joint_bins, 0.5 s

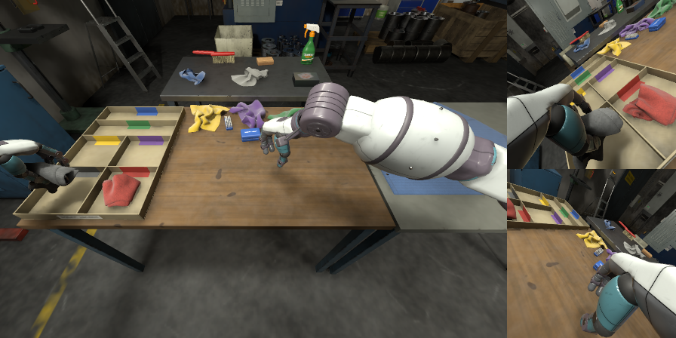R joints 89 49 -69 126 50 -73 45, 630 -65 962, 0 0 -100, 87 50 0, 48, tips 21 24 153, 30 92 154, 6 92 155. L joints 90 98 -80 101 98 -37 -12, 579 654 926, 0 0 -100, -98 20 0, 28, tips 21 -41 154, 30 -108 155, 5 -72 157. Torso joints 454. Base. Head 0 50. Camera 206 0 1406, 64 0 -77, 0 -100 0

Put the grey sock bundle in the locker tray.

128 128 128 128 128 128 128 103 128 128 128 128 128 128 128 128 128 115 125 121 124 95 148 176 27 128 128 128 128 128 128 128 128 128 128 128 128 128 128 128
